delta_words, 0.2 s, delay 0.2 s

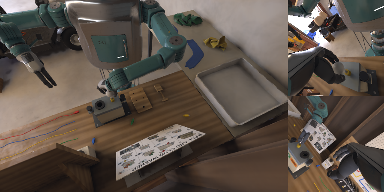R -425 490 372, 13 98 -16, 61 -21 -77, 46, tips 15 16 124, 24 77 125, 7 78 126. L -186 623 390, 1 100 0, 92 -1 -39, 48, tips 15 -15 124, 24 -78 125, 6 -79 125. Base. Camera 863, 0 86 51, 100 0 0

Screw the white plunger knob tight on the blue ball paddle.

R right 0 open 1t500500500i500500499m500500499 L up 1 tipnear 1 ccw 39 open 2t501500500i500499500m500499500 B500500500
